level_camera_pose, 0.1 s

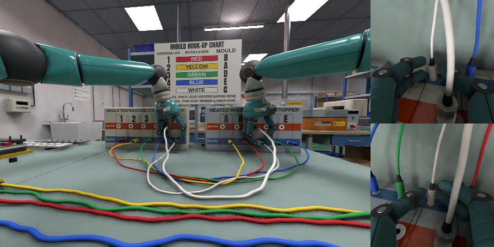R 265 84 427, 22 97 11, -97 23 -2, 19, tips 0 -19 145, 12 17 147, -12 17 147. L -38 83 456, 25 96 11, -96 23 19, 19, tips 0 19 145, 12 -17 147, -12 -17 147. Base. Camera 130, 0 5 100, 100 0 0
R566521357522597511403523498019t500500500i500500500m500500500 L490521364525596511404523519019t500500500i500500500m500500500 B500500500

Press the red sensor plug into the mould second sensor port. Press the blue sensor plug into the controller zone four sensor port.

R566520357522597511403523498019t500499500i500501500 L490520364525596511404523519019m500499500
